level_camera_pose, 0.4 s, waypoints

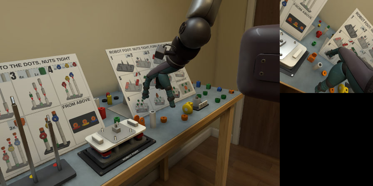R 47 218 581, -2 100 2, -68 -3 73, 96, tips 15 -12 123, 24 104 125, 6 106 125, -10 40 66, -22 39 59. Base. Camera 329, -2 31 95, 100 6 0
R512554395498600502432497573096t500500500i500500500m500500500r500500500l500500500 B500500500

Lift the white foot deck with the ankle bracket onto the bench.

R481559371497600503432496573096i500502500l501500500
